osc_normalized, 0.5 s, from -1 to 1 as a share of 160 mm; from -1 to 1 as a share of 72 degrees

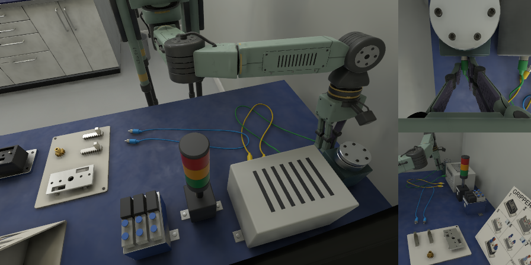R 772 355 920, 27 0 -96, 0 -100 0, 14. Base. Camera 1018 -46 1394, -62 12 -77, 24 97 -4

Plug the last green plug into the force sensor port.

[-0.001, 0.001, -0.003, 0.001, 0.002, -0.005, 0.55, 0.000, 0.000, 0.000]
